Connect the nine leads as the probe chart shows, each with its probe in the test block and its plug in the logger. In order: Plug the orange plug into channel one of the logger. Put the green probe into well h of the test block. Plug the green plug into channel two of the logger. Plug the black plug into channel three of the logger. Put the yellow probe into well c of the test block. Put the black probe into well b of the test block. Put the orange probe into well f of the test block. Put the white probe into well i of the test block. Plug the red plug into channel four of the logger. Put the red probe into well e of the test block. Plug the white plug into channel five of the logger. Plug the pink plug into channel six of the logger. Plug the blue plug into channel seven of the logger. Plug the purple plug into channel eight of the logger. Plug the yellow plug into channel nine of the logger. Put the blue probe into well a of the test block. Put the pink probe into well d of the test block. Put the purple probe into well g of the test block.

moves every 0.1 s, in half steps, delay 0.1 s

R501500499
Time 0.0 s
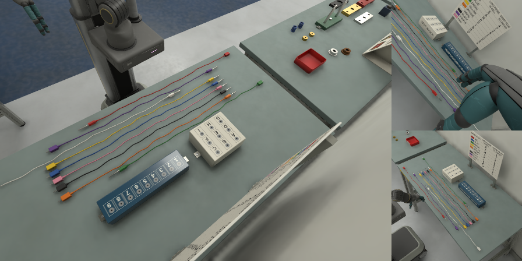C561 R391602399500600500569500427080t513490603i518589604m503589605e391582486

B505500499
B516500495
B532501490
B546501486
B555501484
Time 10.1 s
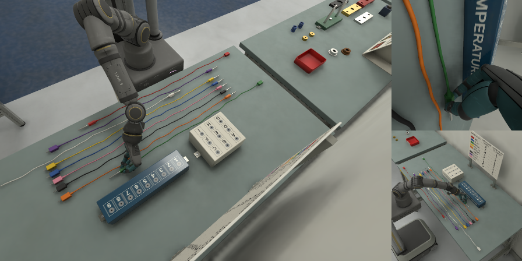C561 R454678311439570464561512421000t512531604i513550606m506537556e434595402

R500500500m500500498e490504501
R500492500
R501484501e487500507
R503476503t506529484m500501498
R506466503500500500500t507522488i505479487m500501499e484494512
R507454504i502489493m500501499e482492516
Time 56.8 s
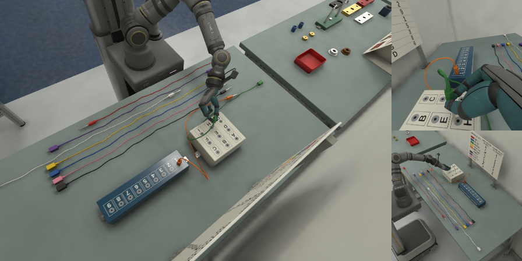C561 R533649351540557428412503453000t514533603i514547605m506538552e500598462

Rt501507498i501493498
Rt500506498i501493498
Ri501494498
hold
Rt500505499
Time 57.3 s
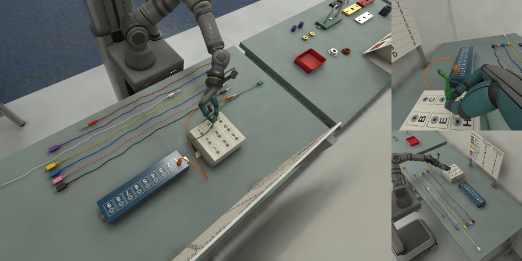C561 R533649351540557428412503452000t514533603i513548605m506538552e500598462

hold
hold
Ri501495498m500499501
hold
R499500499499500501500e507510507
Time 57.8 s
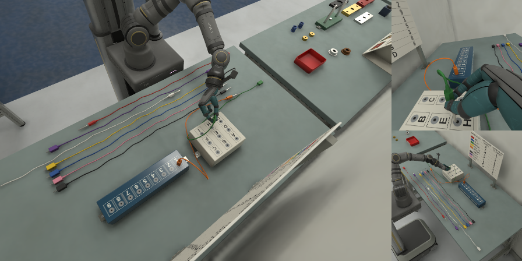C561 R532649351540557428412502452000t514533604i514547605m506538553e500598462

R499500499497500503500
R499502499496500507500e515524513
R500504500494500508500
R500506500494500511500e518532516
R501504501494500511500
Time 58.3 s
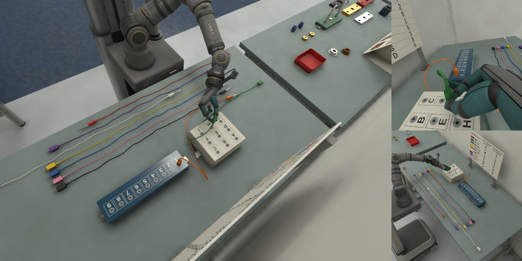C561 R532650351538556427412498452000t514533604i514548605m506537553e502603465

R500504500494500508500e514530515
R500502500496500507500
hold
hold
R499500499
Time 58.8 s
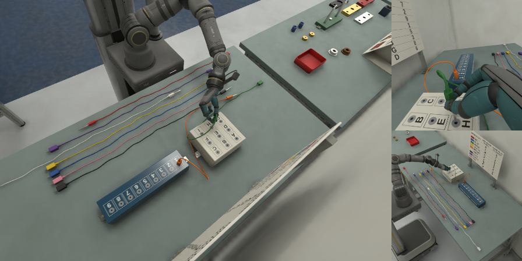C561 R533650351535556425412492453000t514533604i514548605m506537553e504606467

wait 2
R500500500
R501500499
R501502499
hold
R500506497
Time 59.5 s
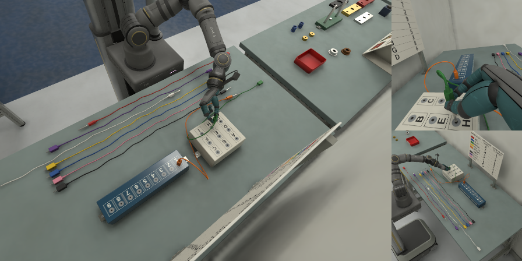C561 R533651351535556425412492453000t514533604i514548605m506537553e504607467

R500506497
hold
hold
hold
R499504499
R497506500
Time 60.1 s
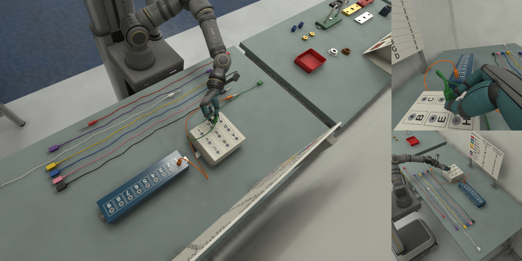C561 R533652351535556425412492453000t514533604i514548605m506537553e505607467

R497510500
R496512501
R497514500e505514506
R497514500
R496514498e507518507
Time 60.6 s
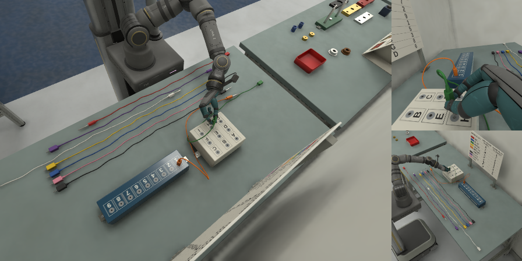C561 R533654351535556425412491453000t514533604i514548605m506537553e506609467

R497512500
R497508500
Rt499507497
Rt499508496i501493498
Rt498510496i501491497
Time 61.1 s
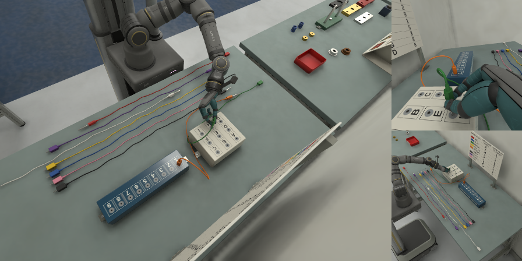C561 R533655352535556425412492453000t515533604i514548605m506537553e506611468

Rt499511496i502490497
Rt499512495i502488495m500500499
R499504499t500519491i503481491
R497510497t501522489i504477489
R499516499t501523488i504477488
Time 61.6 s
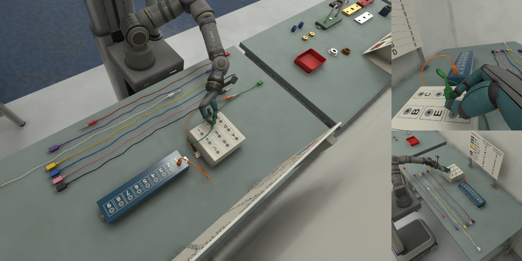C561 R533656352535556425412492453000t514534603i515547605m506537552e506611468

R500520497
R500522497
R500524497
R500524497
R500522497e508520503
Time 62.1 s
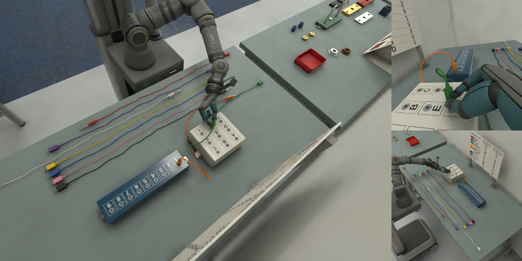C561 R533659351535556425412491453000t515535603i514547605m506537552e508614468

R499520499
R499518499e508524506
R497514497
hold
hold
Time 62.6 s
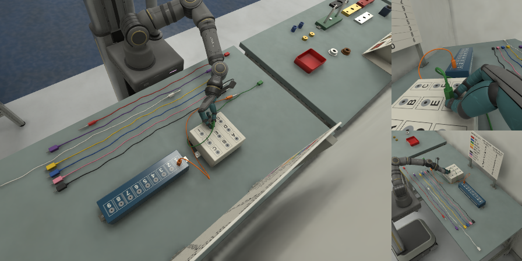C561 R533661351535555425412491453000t515535603i514547605m506537552e509617469

hold
R499504496
R499500496t499522489
R499496496
R500492497
R500492497
Rt500519491i504479490
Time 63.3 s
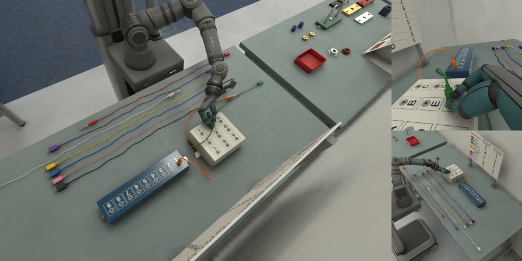C561 R533661351535556425412491453000t513535603i514547605m506537552e508616469

Rt501516493i503482492
Rt502518491i504480490
Rt503520490i504477488
Rt504521489i504476487
R496496498
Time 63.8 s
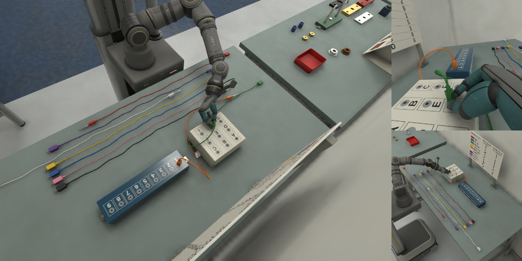C561 R533660351535556425412492453000t511535603i514547605m506537552e508616468

R496496498
R496494498
hold
hold
hold
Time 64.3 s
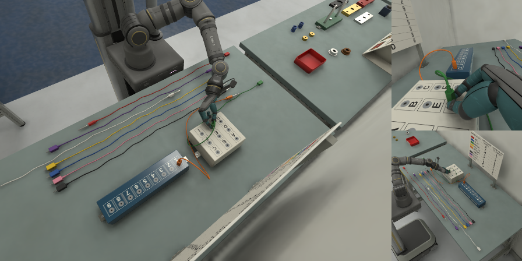C561 R533660351535556425412492453000t511534603i513547605m506537552e508616468

hold
Rt502512495i502488495
Rt499500500i500499500
Rt500499500i500501500
Rt500499500i500501500
Rt501499500i500502500
Rt501498500i500503500
Rt501491500i499508499m500499504
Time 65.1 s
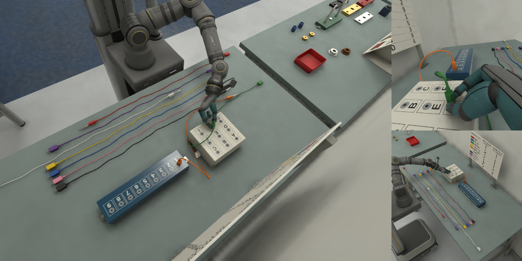C561 R533660351535556425412492453000t510531603i513550605m506537552e508616469

Rt502491501i500506500m500499503
Rm499499506
Rm499500505
R500500497503500500500i499501500m500500505
R499498496506502500500m500501503
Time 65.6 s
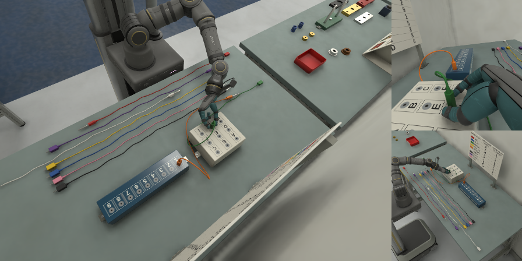C561 R533660351535556425412492453011t512522604i513556605m505536559e508616468

R499496496511504500500m500500502
R499494496517504501500m500500502
R499492496523506501500
R500492494524506499500
R500492494523506501500
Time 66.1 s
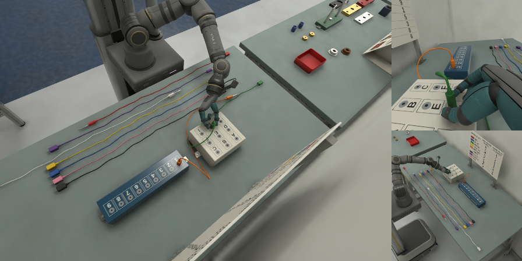C561 R533659351533563430411496455012t512522604i512557605m505536562e507609463

R500494497520504501500
R500494497
R499496499508502500500
hold
hold
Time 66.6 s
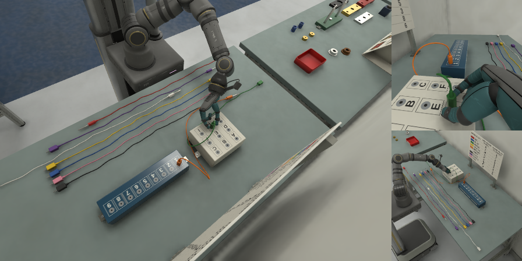C561 R533658351531570436410500457012t512522604i512557605m505536562e505605459

hold
Rt500502500i500497500
Rt501505499i501495499
Rt500502500i500498500
Rt501504499i501495499m500500499
Rt501509498i502491498m500500498
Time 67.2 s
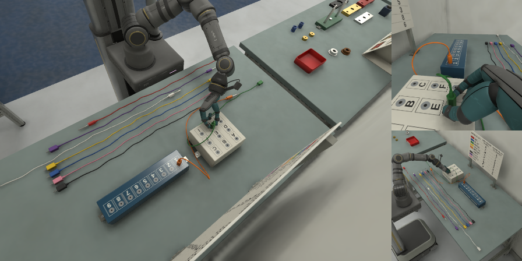C561 R533658351531571436410500457008t513525604i513554605m505536562e505604459

Rt500502500i500497500m500501500
Rt499498501i499502501
Rt500505498i500494498m500500499
Rt501514495i502486494m500500497
Rt502520493i504480492
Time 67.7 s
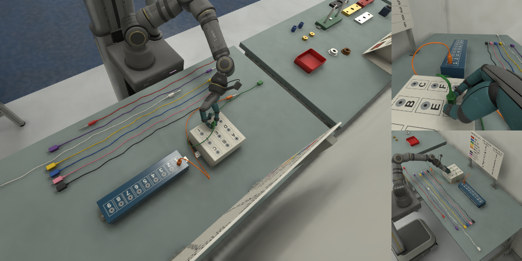C561 R533658351531571436410500457002t513528603i513550604m506537560e505604459

Rm500500497
Ri503483493m500500497
R499500499
Rm500500497
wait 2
R499490499m500500498
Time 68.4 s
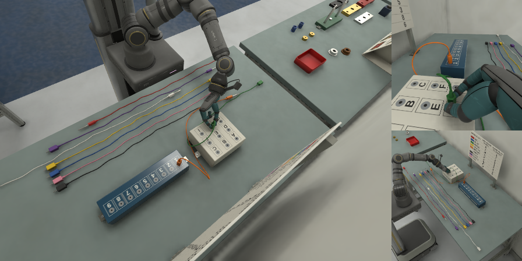C561 R533658351531571436410500457001t513529604i513549605m506537555e505604459

R499480499
R499466499
R499458499
R497464500
R497472500
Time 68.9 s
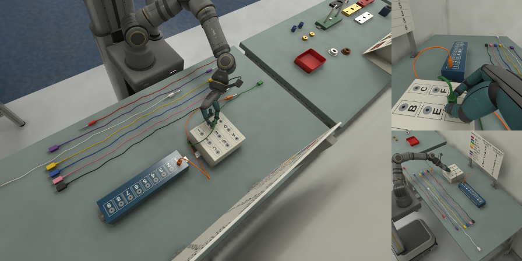C561 R533653350531571436410500457001t511529604i513549605m506537553e504602459

R497486503
hold
hold
Rt504518493m500501499
R499504499
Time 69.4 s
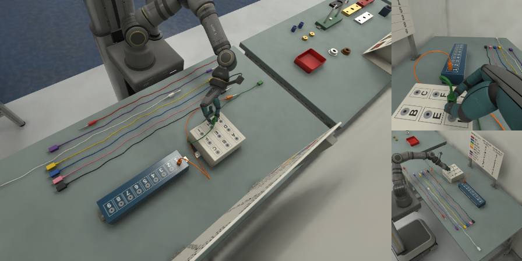C561 R533651351531571436410500457001t512529604i514549605m506537553e503601459

R499510496
R499518496
R497524497
R497524500
R497518500
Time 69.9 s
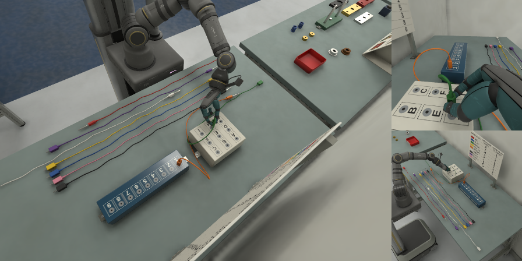C561 R532655351531571436410500457002t514529604i514549604m506538553e504603459

R499510499
hold
hold
hold
R499512499t500522490i503481491
R500520500t501525488i504478489
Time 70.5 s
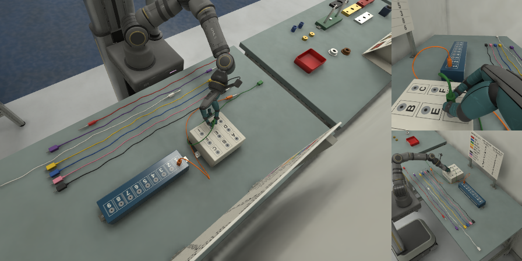C561 R532655351531571436410500457002t515529604i514548604m506538553e504603459

R501524499t501527487i504476488
R500524497
R500522497
R500520497
hold
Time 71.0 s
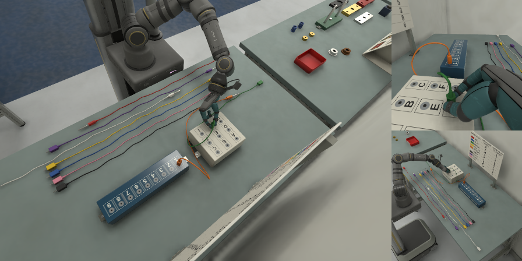C561 R533659351531571436410500457001t515529604i514548604m506538552e506605459

hold
hold
R499504499
R499500499
R499494499
R500492497
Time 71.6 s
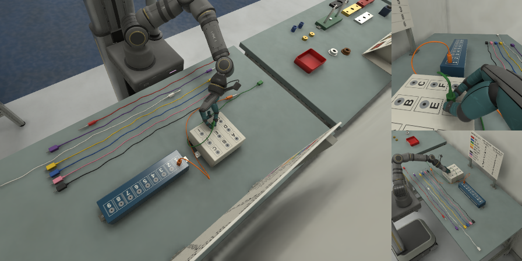C561 R533659351531571436410500457001t515529604i514548604m506538552e505605459

R499492499
R499492499
hold
hold
hold
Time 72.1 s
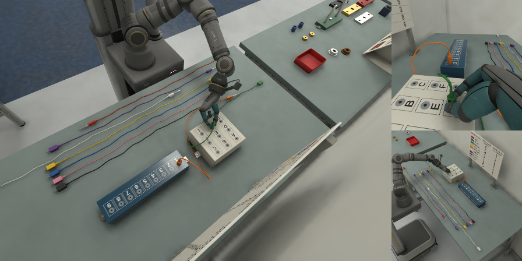C561 R533658351531571436410500457001t512530604i513549605m506538552e505605459

hold
R499494499
hold
R499494499
R497494500
hold
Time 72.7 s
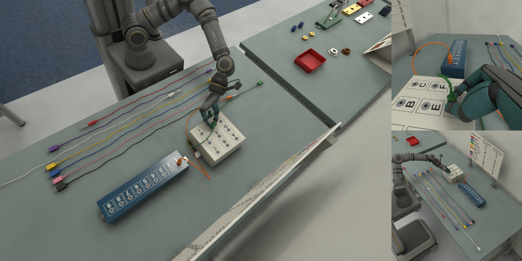C561 R533658350531571436410500457001t512530604i513549605m506538552e505604459

hold
hold
R497502500
R497506500
R497510500
R499512499
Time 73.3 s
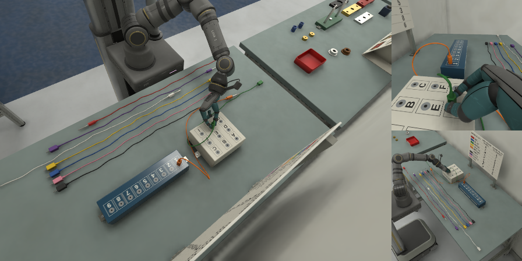C561 R533658351531571436410500457001t513530604i513549605m506538552e505605459

hold
hold
hold
hold
R499508499t502520491i503481491
Rt501507498i501493498
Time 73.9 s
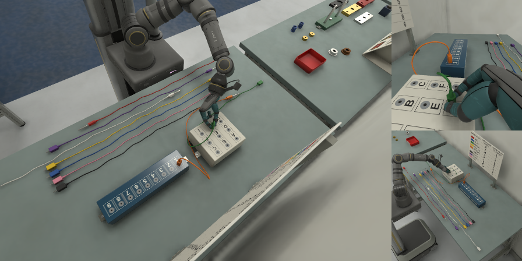C561 R533659351531571436410500457001t513530604i514549605m506538552e506605459

Rt500499500i499500500
R499506496t499499500i499501500
Rt499499500i499502500
Rt499498500i499502500
Rt499495500i499505500m500500502
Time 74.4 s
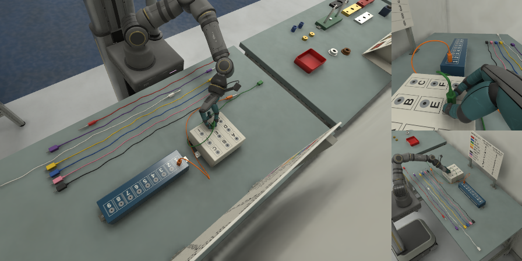C561 R533660350531571436410500457005t514527604i514551605m506538552e506605459

Rt499494500
Rt500496500i500504500m500499506
Rm500497505
R499498501m500498504
R496492507m500499503
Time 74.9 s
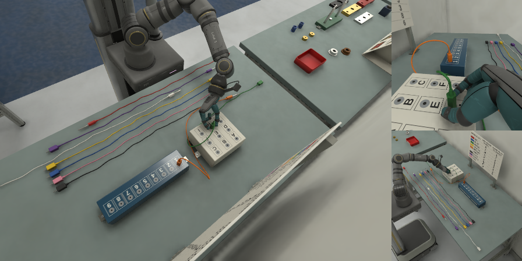C561 R533660350531571436410500457012t513521604i513557605m506536558e506605459

R491482514m499501504
R486470524
R483462532m500501501
R485462533m500501501
R485468528
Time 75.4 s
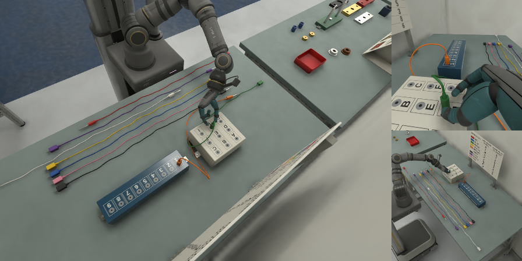C561 R531655355531571436410500457013t513521604i513557605m505536562e502602464

R490480515
R493490507
hold
hold
hold
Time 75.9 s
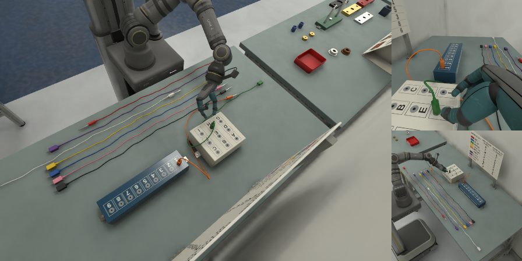C561 R529652358531571436410500457013t513521604i513557605m505537563e500600466

R499498499
R500490497e500490500
R500474497e500474500
R499454499e499456499
R499438499e497444500
R499432499e496440501
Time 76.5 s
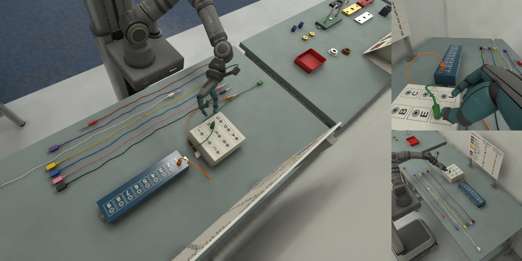C561 R529646358531571436410500457013t513521604i513557605m505537563e500594466

R499436499e497442500
R499444499e500446500
R499454499e503450500
R499470499e506462500
hold
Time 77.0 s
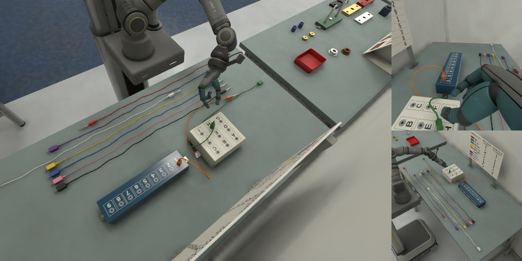C561 R529635358531571436410500457013t513521604i513557605m505537563e500583466

hold
hold
hold
B500502500
B500512500
B500528500
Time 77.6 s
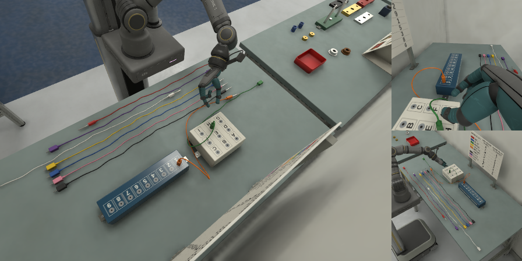C561 R529634358531571436410500457013t513521604i513557605m505537563e501582467

B500543500
B500553500
R503500500 B500557500
B500555500
B500548500
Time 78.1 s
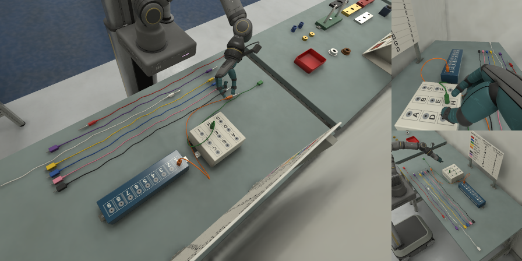C561 R548634373531571436410500457013t513521604i513557605m505537563e521582483

B500535500
B500519500
hold
hold
hold
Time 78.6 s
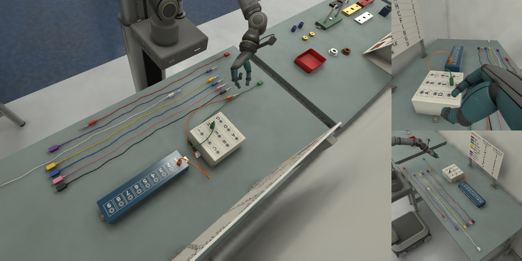C561 R558634380531571436410500457013t513521604i513557605m505537563e529582489

hold
hold
hold
R497502506506504500500
R495508515513510499500
